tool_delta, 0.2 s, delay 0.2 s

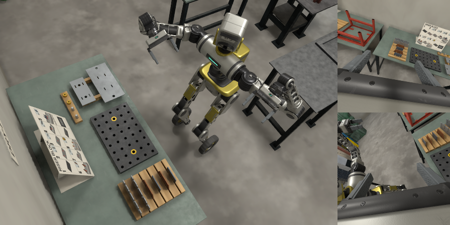R 136 1197 1044, 58 51 -63, -82 34 -47, 110. L 550 1181 727, -66 48 -58, -66 2 76, 110. Base. Camera 1658, 10 86 51, 99 -12 0

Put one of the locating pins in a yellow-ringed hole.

R500500499500500500500 L501500502500500500500 B518500505
